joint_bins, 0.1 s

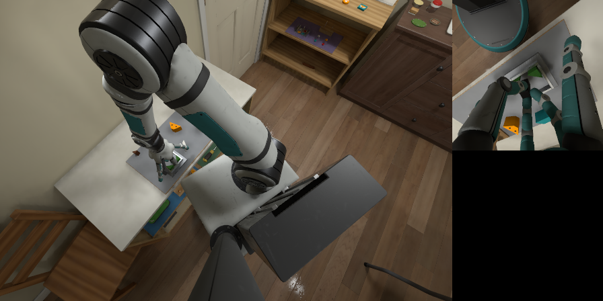R joints -38 31 131 1 20 15, 352 228 102, -3 -1 -100, 93 37 -3, 12, tips 0 -14 145, 95 -31 143, 8 8 146, -11 13 147, -89 -29 145. Torso joints 756. Camera -12 158 895, 30 -20 -93, -55 -83 0

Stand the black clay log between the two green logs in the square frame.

128 128 128 128 128 128 0 128 128 128 128 128 128 128 128 128 128 128 128 128 128 128 128
